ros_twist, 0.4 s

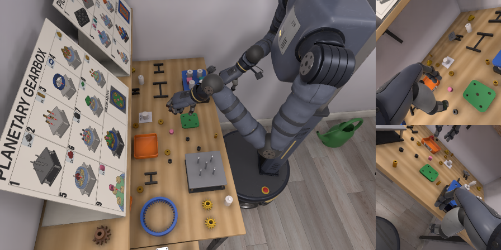R 271 -40 872, 0 0 -100, 94 35 0, 40, tips 15 19 124, 24 74 125, 6 74 125, -10 40 66, -22 40 59. L 458 157 949, 0 1 -100, -99 14 0, 52, tips 15 -14 124, 24 -80 126, 6 -80 126, -10 -40 66, -21 -39 59. Base. Camera 399 740 1710, 3 -56 -83, -99 -10 3

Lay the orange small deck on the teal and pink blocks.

right_twist: {linear: {x: 0.000, y: 0.000, z: 0.000}, angular: {x: 0.00, y: 0.00, z: 0.00}}
right_gripper: {position: 0.040}
right_thumb: {thumb_x: 0.000, thumb_y: 0.000, thumb_z: 0.000}
right_index: {index_x: 0.000, index_y: 0.000, index_z: 0.000}
right_middle: {middle_x: 0.000, middle_y: 0.000, middle_z: 0.000}
right_ring: {ring_x: 0.000, ring_y: 0.000, ring_z: 0.000}
right_little: {little_x: 0.000, little_y: 0.000, little_z: 0.000}
left_twist: {linear: {x: 0.113, y: 0.217, z: -0.044}, angular: {x: 0.07, y: 0.00, z: 0.11}}
left_gripper: {position: 0.096}
left_thumb: {thumb_x: 0.000, thumb_y: 0.042, thumb_z: -0.002}
left_index: {index_x: 0.000, index_y: -0.041, index_z: -0.004}
left_middle: {middle_x: 0.000, middle_y: -0.041, middle_z: 0.000}
left_ring: {ring_x: 0.000, ring_y: 0.000, ring_z: 0.000}
left_little: {little_x: 0.000, little_y: 0.000, little_z: 0.000}
cmd_vel: {linear: {x: 0.000, y: 0.000}, angular: {z: 0.000}}
